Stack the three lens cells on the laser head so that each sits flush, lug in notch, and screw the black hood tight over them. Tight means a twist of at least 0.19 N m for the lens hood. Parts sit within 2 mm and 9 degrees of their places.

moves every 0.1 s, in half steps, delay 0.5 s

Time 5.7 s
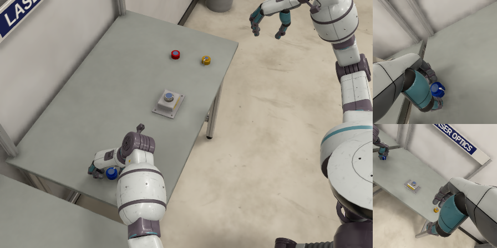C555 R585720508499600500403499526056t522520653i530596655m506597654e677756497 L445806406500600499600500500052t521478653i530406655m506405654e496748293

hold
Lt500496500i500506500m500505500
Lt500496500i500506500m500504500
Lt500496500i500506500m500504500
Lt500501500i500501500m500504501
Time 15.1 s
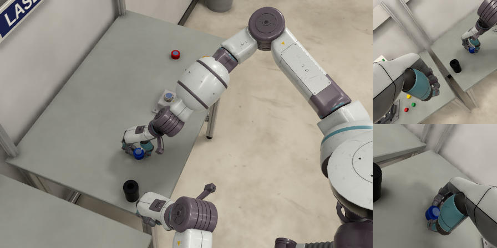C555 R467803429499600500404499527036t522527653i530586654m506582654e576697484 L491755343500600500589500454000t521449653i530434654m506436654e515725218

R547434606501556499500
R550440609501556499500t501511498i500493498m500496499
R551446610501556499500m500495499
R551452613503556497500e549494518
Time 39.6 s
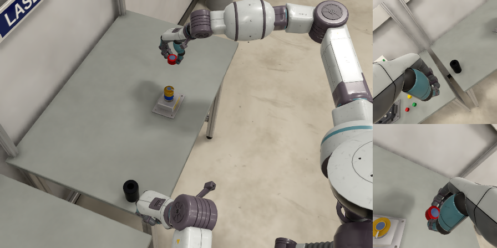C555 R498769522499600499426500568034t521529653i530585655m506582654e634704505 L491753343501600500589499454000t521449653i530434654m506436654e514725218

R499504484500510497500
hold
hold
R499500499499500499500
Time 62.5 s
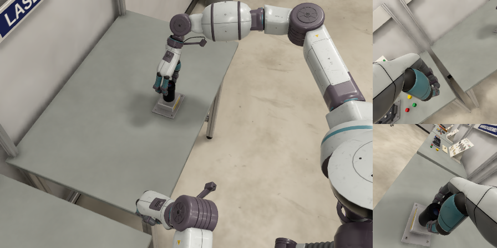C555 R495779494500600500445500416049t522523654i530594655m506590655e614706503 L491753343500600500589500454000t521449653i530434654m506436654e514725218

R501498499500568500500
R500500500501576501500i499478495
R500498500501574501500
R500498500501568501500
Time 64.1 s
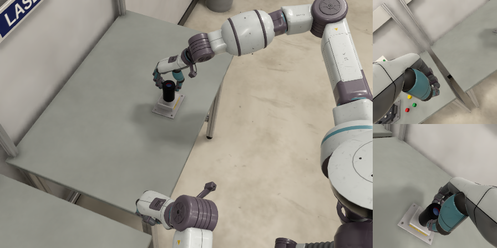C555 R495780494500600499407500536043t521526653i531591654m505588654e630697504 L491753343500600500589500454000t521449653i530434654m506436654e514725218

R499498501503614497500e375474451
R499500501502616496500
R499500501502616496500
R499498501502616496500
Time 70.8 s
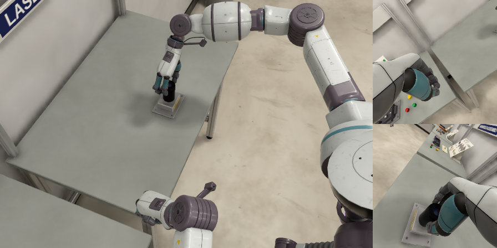C555 R495779494500600500445500416052t522522653i530594655m506594654e615707503 L491753343500600500589500454000t521449653i530434654m506436654e514725218

Rt502527494i499482496m500492497
R500500500500504500500t503535490i500477494m500489496
R500500500500526500500m500489497
R500500500501552499500t503534490i499477494m500488497
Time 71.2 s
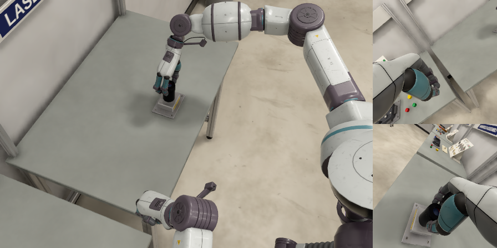C555 R495779494500600500445500416049t521523653i530594655m506591655e615707503 L491753343500600500589500454000t521449653i530434654m506436654e514725218

R500500500501570499500
R500500500500576500500
R500500500501574501500e555488504
R500500500501570501500
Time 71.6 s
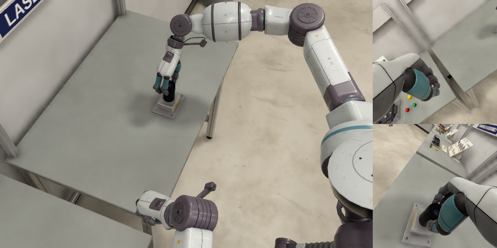C555 R495780494500600500443500418044t521526653i531591654m506590654e615707503 L491753343500600500589500454000t521449653i530434654m506436654e514725218

R500500500501566501500
R500500500501564501500
R500500500503562500500e507478496
R499500499501562499500
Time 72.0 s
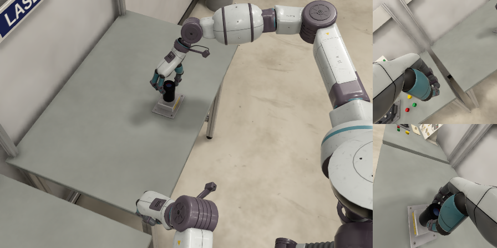C555 R496780494501600499412501453043t522526653i530591654m505589654e625705505 L491753343500600500589500454000t521449653i530434654m506436654e514725218

R500500500501564499500e492488497
R500500500501568499500
R500500500503574500500
R499500499503582500500
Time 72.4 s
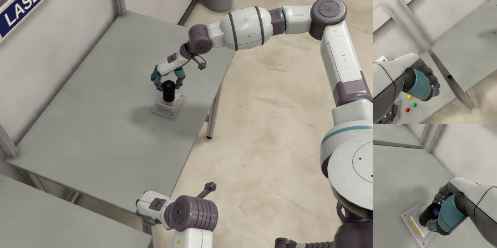C555 R495780493500600499400500497043t522526653i530591654m505589654e631701505 L491753343500600500589500454000t521449653i530434654m506436654e514725218

R497500500501588499500
R497500500501598499500e408458473
R499500501501610499500
R499500501503618497500
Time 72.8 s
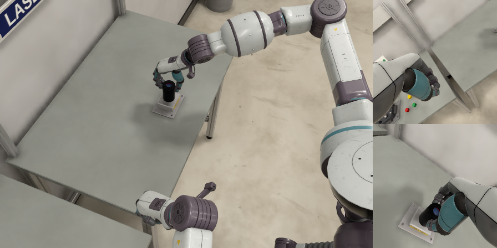C555 R495780493501600499409501541043t522526653i530591654m505589654e630698504 L491753343500600500589500454000t521449653i530434654m506436654e514725218

R499500501502624496500
R499500501502626496500
R499500501502626496500
R499500501502624496500t502535490m501490498
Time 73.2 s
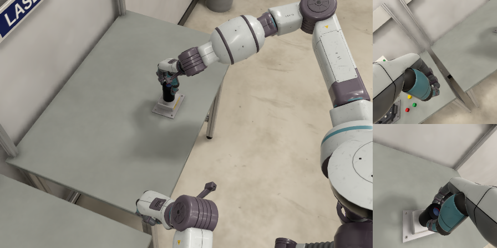C555 R495780493499600499451500587043t522526653i530591654m505589654e618690500 L491753343500600500589500454000t521449653i530434654m506436654e514725218

R499500501502624496500e410532460
R500500500500612497500
R500500500500592497500
R500498500499560499500
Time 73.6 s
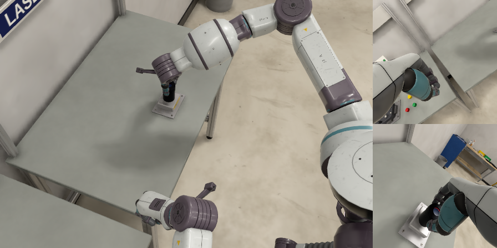C555 R495780493499600499533501594043t522526653i530590654m505589654e594684490 L491753343500600500589500454000t521449653i530434654m506436654e514725218

R500500500499528499500
hold
R501498499
hold
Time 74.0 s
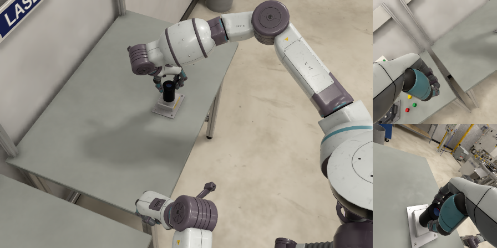C555 R495780494500600501593500536043t520526653i530591654m505589655e575690482 L491753343500600500589500454000t521449653i530434654m506436654e514725218

Rt503525494i499484496m501492497
Rt501507499i500495499m500498499
Rt500499500i500501500m500501500
hold
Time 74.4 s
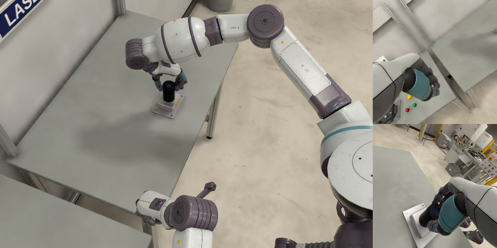C555 R495780494500600501597500524043t519526653i530590654m505589655e573692481 L491753343500600500589500454000t521449653i530434654m506436654e514725218

Ri500501500m500501500
Rt500500499i500501500m500501500
Rt500498500i500503500m500504500
Rt501493500i500507500m500506500
Rt501494500
Rt501497500i499503500
R500502500500494500500t501500500i499499500
R500502500497470500500t501501500i500498500
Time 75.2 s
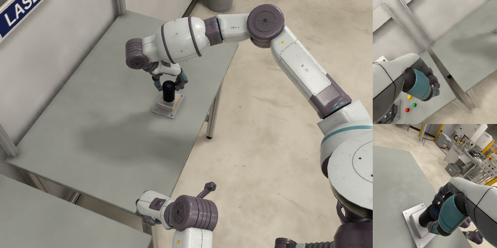C555 R495780494500600500597500524050t519523653i530594654m505592655e573691481 L491753343500600500589500454000t521449653i530434654m506436654e514725218

R500500500497442500500
R500498500499410501500i500499500e546474521
R500498500500390503500
R503498500500378503500
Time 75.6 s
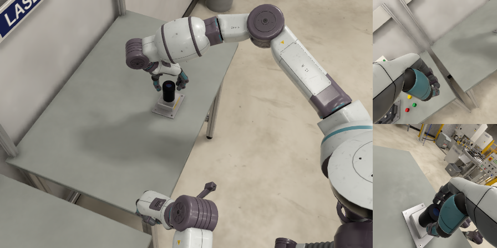C555 R495780494500600500597499525060t520518653i530599654m505597655e573691481 L491753343500600500589500454000t521449653i530434654m506436654e514725218

R503498500500376503500
R503500500499374501500e618498553
R501500499499376501500
R501500499498378504500
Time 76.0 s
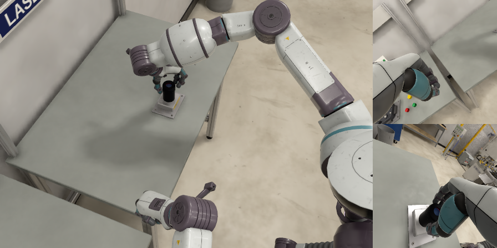C555 R495780494501600499576500565059t521518653i530597654m505597655e578688483 L491753343500600500589500454000t521449653i530434654m506436654e514725218

R501500499497382506500
R503500500497392506500
R501498501498402504500
R501500501497412503500
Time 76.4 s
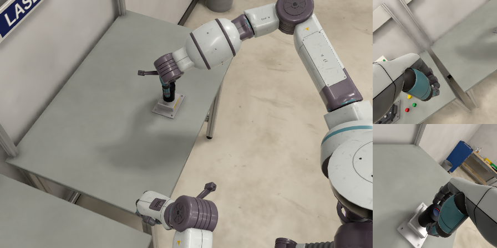C555 R495780494502600499500501600059t521518653i530597654m505597655e596684491 L491753343500600500589500454000t521449653i530434654m506436654e514725218

R500500503497422503500
R500500503496430504500
R500500503497434503500
R500500503496436501500
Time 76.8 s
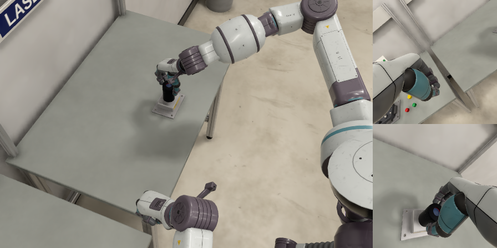C555 R495780493501600500430501571059t521518653i530597654m505597655e619691500 L491753343500600500589500454000t521449653i530434654m506436654e514725218

R499498501496438501500
R499498501497438503500e498536507
R499500501497436503500
R500502503497434500500
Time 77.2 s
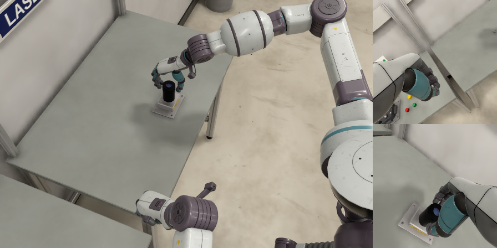C555 R495780493501600500403501525059t521518653i530597654m505597655e630697504 L491753343500600500589500454000t521449653i530434654m506436654e514725218

R499500501497432500500
R499500501497428500500
R500500500497428500500
R499500499497428500500
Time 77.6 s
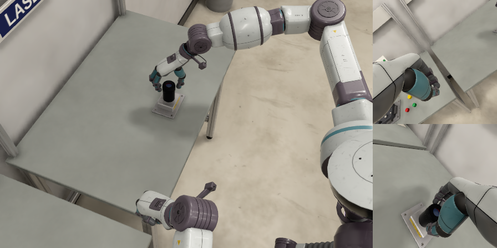C555 R495780493500600501403500476059t521518653i530597654m505597655e630703505 L491753343500600500589500454000t521449653i530434654m506436654e514725218

R499500499497444500500
R497500500497470497500
hold
hold
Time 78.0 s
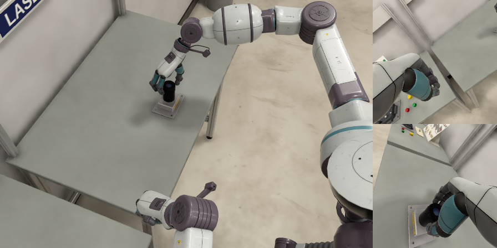C555 R495780494500600500422500438059t521518653i530597654m505597655e625706505 L491753343500600500589500454000t521449653i530434654m506436654e514725218

Rt500501500i500499500m500498499
Rt500505500i500495500m500494499
Rm500495500
R500500500t500504500i500495500m500496500
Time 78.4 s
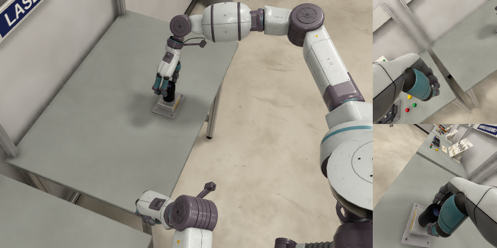C555 R495780493500600499445499416059t521518653i530597654m505597655e614707503 L491753343500600500589500454000t521449653i530434654m506436654e514725218

Rt500499500i500495500m500496500
Ri500499500m500495500
Ri500501500
Rt500501500i500499500m500501500
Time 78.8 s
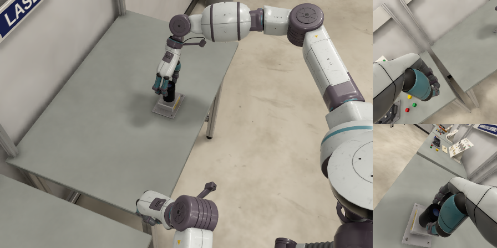C555 R495780493501600499445500416051t521522653i530593654m505593654e614707503 L491753343500600500589500454000t521449653i530434654m506436654e514725218

Rt501514499i500491499m500497499
Rt502527495i500482496m501493497
R500500500500504500500t503535491i500477494m501489496
R500500500501524501500t503533491
R500500500503546500500t504534491i499476494m500488497
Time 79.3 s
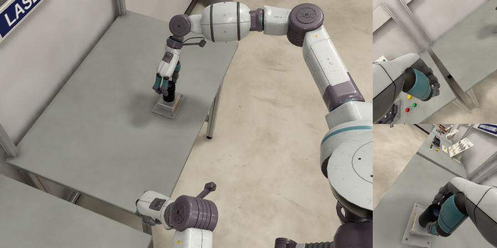C555 R495780493501600499445500416049t521521653i530592655m505589654e614707503 L491753343500600500589500454000t521449653i530434654m506436654e514725218

R500500500503564500500
R500500500501572501500e562496509
R501500501501574501500
R501500501501570501500
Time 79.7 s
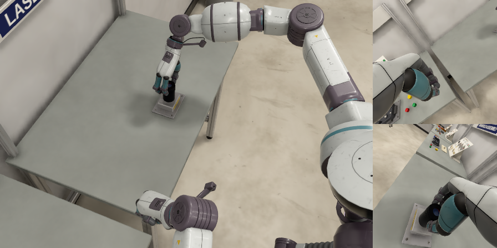C555 R495780493501600499443500418044t521524653i530590654m506588654e614707503 L491753343500600500589500454000t521449653i530434654m506436654e514725218

R501500501501568501500
R501500501501564501500
R501500501501562501500
R500500500503564500500
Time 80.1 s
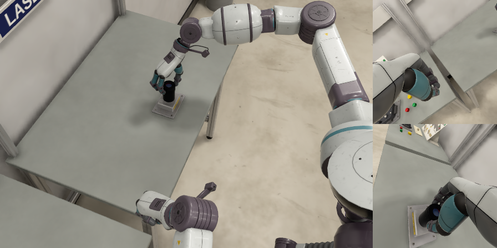C555 R495780493501600500413501450044t521524653i530589655m505587654e624705505 L491753343500600500589500454000t521449653i530434654m506436654e514725218

R500500500501566499500e493482495
R500500500501568499500
R501500501503570500500e473488494
R501500501504574499500
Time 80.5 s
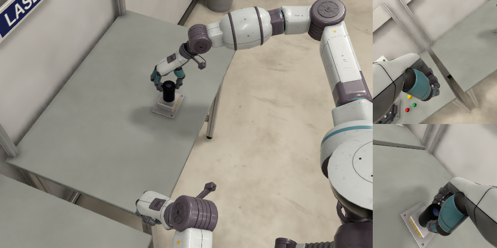C555 R495780493500600499400500494044t521524653i530590655m505587654e631701505 L491753343500600500589500454000t521449653i530434654m506436654e514725218

R501500501503584497500
R500500500503594497500
R501500501503604497500
R501500501503610497500e386462460
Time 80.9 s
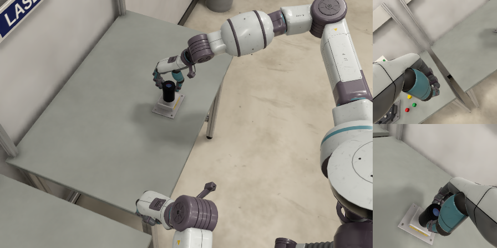C555 R495780494500600499410500544044t521524653i530590655m505587654e629696503 L491753343500600500589500454000t521449653i530434654m506436654e514725218

R501500501503614497500
R501500501503616497500
R501500501502616496500
R500500500502616496500
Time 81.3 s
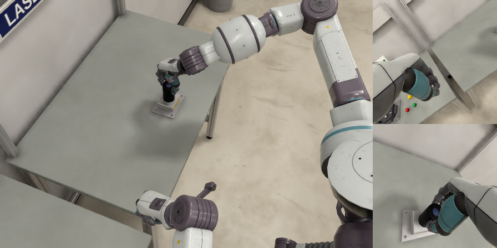C555 R495780494499600499446500584044t522524653i530589655m505587654e619691501 L491753343500600500589500454000t521449653i530434654m506436654e514725218

R500500500502614496500
R501500499500614497500t503536490m501490497
R503500500500602497500e437534476
R503500500499584496500
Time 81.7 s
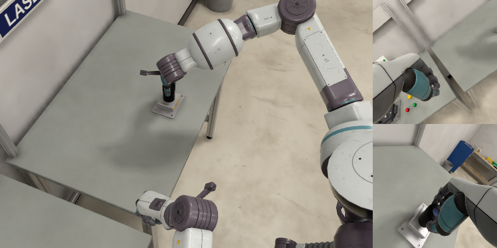C555 R495780494498600499531501595044t522524653i530589655m505587654e593685490 L491753343500600500589500454000t521449653i530434654m506436654e514725218

R503500500499556496500
R503500500499526499500
hold
hold
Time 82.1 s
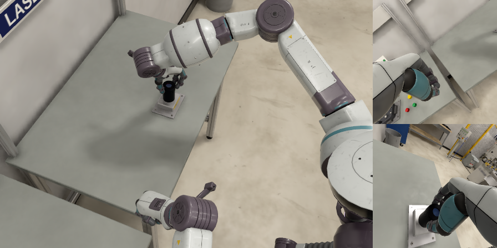C555 R496780494499600500584501554044t521524653i530589655m505587654e580687484 L491753343500600500589500454000t521449653i530434654m506436654e514725218

R500500500500500500500
hold
hold
hold
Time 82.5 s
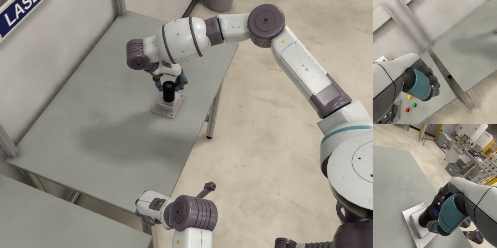C555 R496780494500600501597500524044t520524653i530589655m505587654e574692482 L491753343500600500589500454000t521449653i530434654m506436654e514725218

R500500500500500500500
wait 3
Rt505533491i499478494m501490497
Rt502516497i499489498m501495499
Rt499500500i500500501m500499500
Rt500499500i500501500m500501500
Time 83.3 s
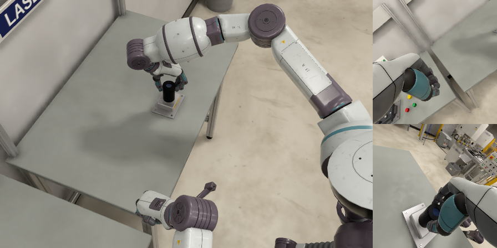C555 R495780494499600501597500524044t520524653i530589655m505587654e574692482 L491753343500600500589500454000t521449653i530434654m506436654e514725218

hold
Rt500500499i500500499m500501500
Rt500499500i500501500m500501500
Rt500496500i500505500m500506500
Rt501495500i500508499m500510499
Rt501497500i500505500m500507500
Rt501500500i500501500
R500500500499482499500m501499500
R501500501497456497500
R503498500497426497500t500501500
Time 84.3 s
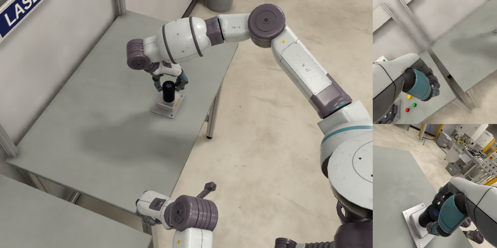C555 R495780494499600501597500524054t520519653i530594655m505593655e574692482 L491753343500600500589500454000t521449653i530434654m506436654e514725218

R503498500497400500500
R501498499499382501500e578472535
R501498499500376503500
R501500499500376503500
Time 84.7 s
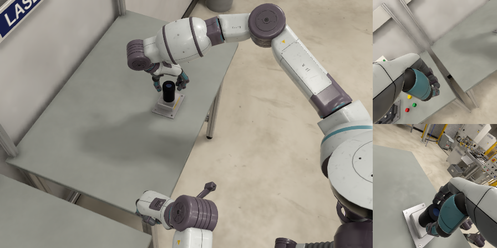C555 R495780494500600500595500531059t521518653i530597655m506597654e574691482 L491753343500600500589500454000t521449653i530434654m506436654e514725218

R500500500497374503500
R500500500497376503500
R501500499498378504500
R503500500498386504500e627552547
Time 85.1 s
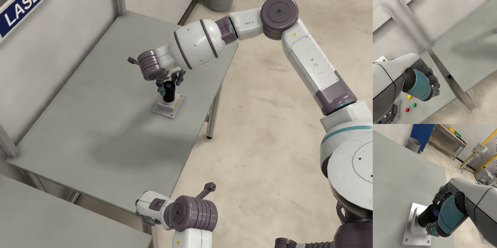C555 R496780494502600499552500585058t521519653i530597655m506597654e583686485 L491753343500600500589500454000t521449653i530434654m506436654e514725218

R503500500497398506500e606544534
R501500501496408504500
R500500500496418504500
R499498501497428503500
